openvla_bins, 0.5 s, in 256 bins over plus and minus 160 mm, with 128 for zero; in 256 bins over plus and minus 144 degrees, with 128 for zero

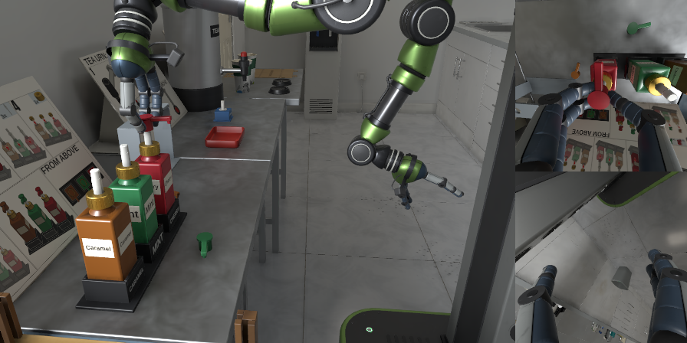R 471 71 1157, 67 64 36, -62 22 75, 126, tips 0 -75 146, 12 74 147, -12 74 147. L -200 -89 753, 3 86 50, -21 50 -84, 12, tips 0 15 144, 12 -15 146, -12 -13 146. Base. Camera 1217, -2 -91 -41

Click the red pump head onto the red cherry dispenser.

128 128 128 128 128 128 255 128 128 128 128 128 128 128 128 128 128 133 129 128 128 128 0 128 128 128 128 128 128 128 128 128 128 128 128
